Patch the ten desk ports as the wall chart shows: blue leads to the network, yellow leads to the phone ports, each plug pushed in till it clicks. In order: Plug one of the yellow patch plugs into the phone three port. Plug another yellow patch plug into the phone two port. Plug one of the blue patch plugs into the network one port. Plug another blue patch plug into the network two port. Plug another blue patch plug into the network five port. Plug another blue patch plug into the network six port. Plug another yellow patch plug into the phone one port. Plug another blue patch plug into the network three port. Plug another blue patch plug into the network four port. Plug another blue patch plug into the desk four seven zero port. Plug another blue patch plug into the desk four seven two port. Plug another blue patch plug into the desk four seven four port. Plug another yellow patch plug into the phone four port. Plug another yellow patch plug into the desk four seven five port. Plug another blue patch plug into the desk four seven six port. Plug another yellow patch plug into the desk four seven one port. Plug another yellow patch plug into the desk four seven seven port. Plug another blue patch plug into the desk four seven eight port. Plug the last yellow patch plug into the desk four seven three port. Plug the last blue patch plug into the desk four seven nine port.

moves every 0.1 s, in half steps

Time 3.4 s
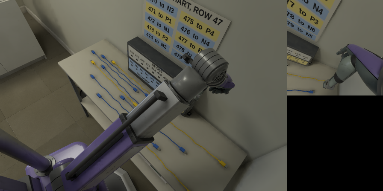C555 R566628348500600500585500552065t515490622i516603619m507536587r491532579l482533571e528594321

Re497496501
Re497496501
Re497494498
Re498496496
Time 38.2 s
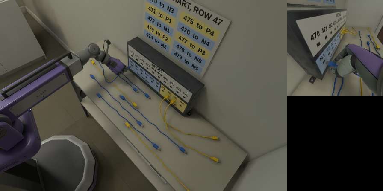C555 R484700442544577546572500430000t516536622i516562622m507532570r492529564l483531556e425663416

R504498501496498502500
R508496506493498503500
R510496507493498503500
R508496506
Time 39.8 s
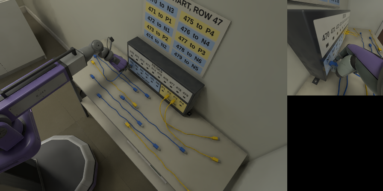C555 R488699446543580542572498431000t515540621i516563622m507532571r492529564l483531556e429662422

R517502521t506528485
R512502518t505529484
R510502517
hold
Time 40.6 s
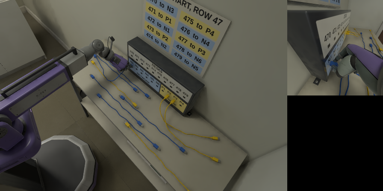C555 R488699447543580543572499431000t513540620i515564622m507532570r492529564l483531556e429661422

Rt498500500i500501500r500500499l501500500
Rr499500500l501500500
Rt499499500i500501500r499500500l501500500
Rr500500499l500500501
Rt499497499i499502500r501500500
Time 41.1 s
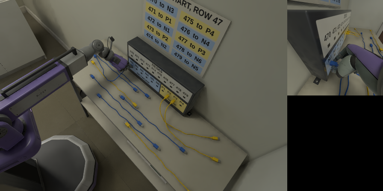C555 R488699447543580543572499431000t512539621i515568623m507532570r492529564l483531556e429661422

Rt501490500i500505500m500500504r500500503l500499504
Rt502489501m500501507r500499505l500499506
Ri500502500m500502512r499502509l499501507
R501498496t502496501i500499500r499502507l500501505
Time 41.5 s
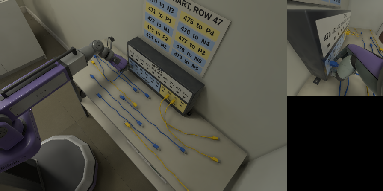C555 R488699447543580543572499431010t513528621i515572623m507534579r492529572l482531563e429661422

R504498493i500497500m500502506r499501504l500502508
R505496489t501500501i500501500m499502506r500502505l500501507
R493476481500502500500i500498500
R480456469500506500500t501502500i500499500r500501502
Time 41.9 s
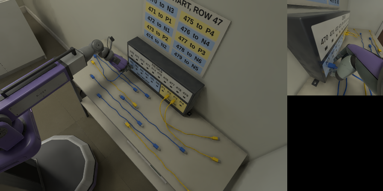C555 R488696444543580543572499430010t514528622i515570623m506536586r492531578l482532570e429660420

R480456450501514498500t501508498i501491499m500500499r500500498l501500500
R496472435501526498500t501500500i500499500m500501501r499500500l500501501
R523502419501538498500t500501500m500501501
R545530412501546498500t500506498i500495499m500500499r500499498l500500499
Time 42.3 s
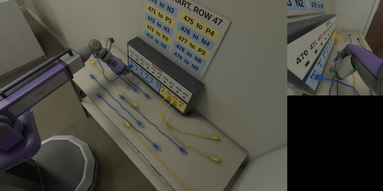C555 R489693429552579534556499417007t515530622i516568623m506536587r491532578l482532570e428656415

R555548409501552496500t500498500i500502500m500500501r500500499l500500501
R556552410501552496500t500499500i500501500m501500500
R555550409501552498500t500494502m500500501r500500501
R551544414501548498500t500497501
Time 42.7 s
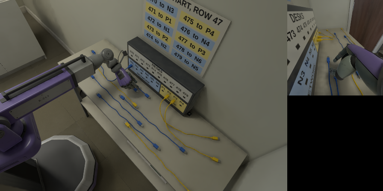C555 R500703412561577516527499404007t515530621i516567623m507536587r491532578l481532570e441665412

R542534434501538498500
R530524455501526498500
R517512475500516500500
R507504490500506500500
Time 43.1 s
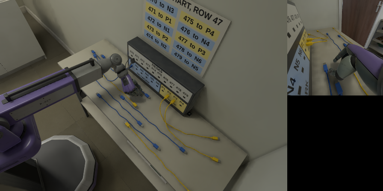C555 R507708402564577504507500400008t515528622i516567623m506536587r491531579l481532571e451670411

hold
hold
R517508500t500496500i499503500
R535520502t500493500i499507500
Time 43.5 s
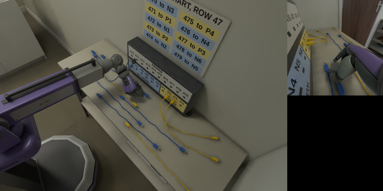C555 R509709402564577504506500400011t515527622i515569623m506536587r491531579l481532571e452670411

R539526503t500493500
R534526504t500498500i500502500
R523524501t500499500
R514522497
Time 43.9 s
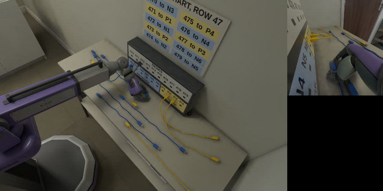C555 R516715403564577504506500400017t515522622i515572623m506536587r491531579l481532571e459675413

R507514497
R501504498i500501500
hold
Rt500504500i500499500
Rt500505500i500497500
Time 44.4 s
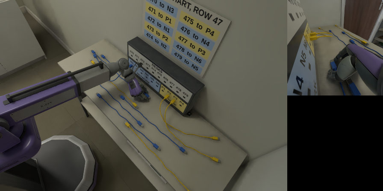C555 R516717403564577504507500400016t516524622i515572623m506536587r491531579l481532571e460677413

hold
Rt499504500
Rt499504500i500498500
Rt499504500
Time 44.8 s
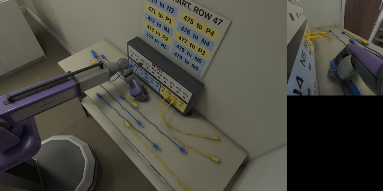C555 R516716403564577504507500400009t516528622i515569623m506536587r491531579l481532571e460677413

Rt500504500
Rt500505500i500498500
Ri500498500
Rt499505500i500497500
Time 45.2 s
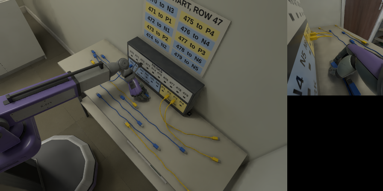C555 R516717403564577504507500400004t516533622i515568623m506536587r491531579l481532571e460677413

Rt499505500i500497500
Rt499503499r500500499l501500500
Rt500509496i501491498m500499497r500499496l501500498
Rt501515493i502484496m500498496l502499496
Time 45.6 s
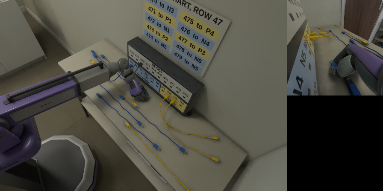C555 R516717403564577504506500400000t516536621i515565623m506536585r491531577l482532569e460677413

R500496500t501509496i502490498m500498496r500499496
Rt501505498i501495499m500498496r500499496l502500496
Rm501498496r500499496l502500496
Rm501499496r500499496l501499496
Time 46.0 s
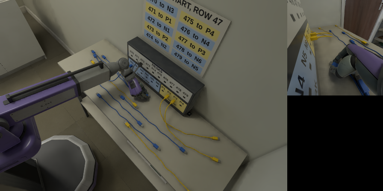C555 R516716403564577504506500400000t516537621i516564622m507533581r492530573l483531564e460677413

Rm500499496r500499496l501499496
Rt500505498m500499496r500499496l501499496
Rm500499496r500499496
Rm500499496r500499496l500500498
Rm500499496r500500496
hold
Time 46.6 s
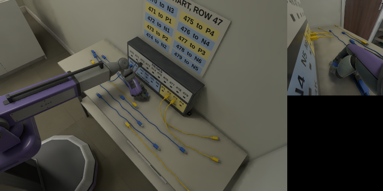C555 R516716403564577504506500400000t516537621i516564622m507532573r492528567l483530558e460677413

Rt500504499i500496499m500500497r500500497l500501499
Rt501502500i500497500m500501498r500500497l501501500
R497498498t501501500i500498500m500501500r500501498l501501502
R488498497i500499500m500501503r500501500l501500504
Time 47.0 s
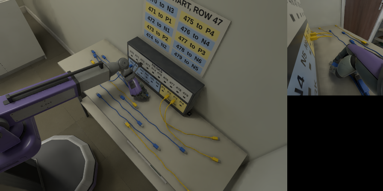C555 R516716403564577504506500400000t516536621i515565623m507532572r492529566l483531558e460677413

R479498495t500504499i500496499m500501504r500501502l500500505
R482498498t500506498i501493499m500500502r500500499l500500502
Rt500507498m500500498r500500497l501500500
Rm500500497l501500498
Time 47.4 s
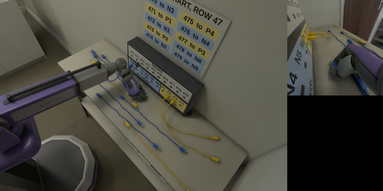C555 R513716403564577504506500400000t516537621i516563622m507533573r492529567l483531559e457677412

Rt501509498i501491498m500500497r500500496
Rm500500498l500500499
hold
R498494499m500500498
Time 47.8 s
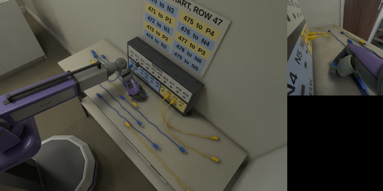C555 R513716403564577504506500400000t516537622i516563622m507533571r492529564l483531557e457677412

R488474507
R473454518
R453456541500494500500
R441466559500486500500t501510496i501490498l501500500
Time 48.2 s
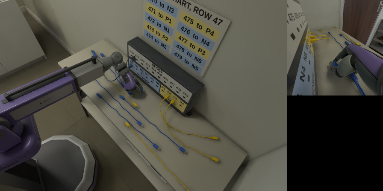C555 R506709409564577506509500400000t516537622i516563622m507533570r492529564l483531557e452671415

R443468563500472500500t501512495i502488497
R453464555500458500500t501514494i502485496
R462460545500450500500t502515494i503483496
R468460541502446501500t502517493i503481495
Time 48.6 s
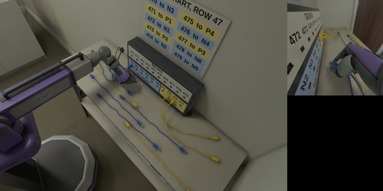C555 R496701421559577524538499408000t516538622i516563622m507533570r493529564l483531557e438665416

R470460540502446501500t503519492i504479494
R474464543501450498500t503520491i503481494
R484476542501456498500
R495492540503464499500
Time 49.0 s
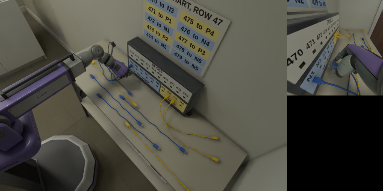C555 R491696431548577542567499426000t515538622i517562622m507533570r493529564l483531557e430659410

R509510530502478501500
R514522519
R512518508t504517493i501483495
Rt504510496i500490497r499500498
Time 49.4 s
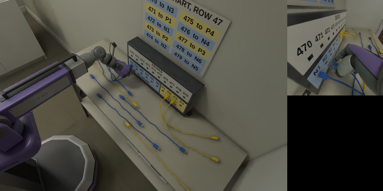C555 R493699435545577545571500430000t516538622i516563622m507533570r493529564l483531557e432662411

R501498498t503508497i500492498
hold
hold
R486484485
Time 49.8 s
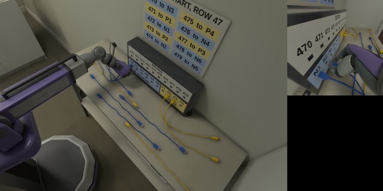C555 R493699435545577546571500430000t517538622i516564622m507533570r492529564l483531557e432662411

R477474470500504500500
R489482452501518498500
R514502440500532500500t501509497i501490498r500500499
R537520435500542500500t501511496i502487497
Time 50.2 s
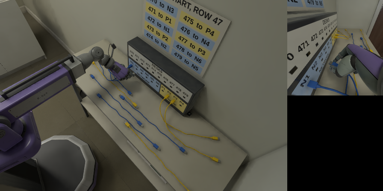C555 R493697425551577538560500420000t517538622i516564622m507533570r492529564l483531557e430660407

R551532436500546500500t501513495i502485496
R557536437500548500500t502515494i503483496
R559536438498548499500t502518493i503482495
R559536438498550499500t502520491i503480494
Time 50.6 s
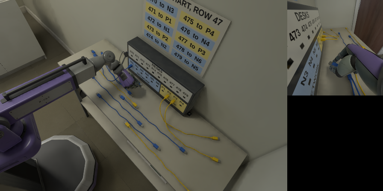C555 R505704412562576519530500405000t517538622i516563622m507533570r492529564l483531557e443666410

R554536442500546500500
R541538453500536500500
R527538467500524500500
R514536483499512502500
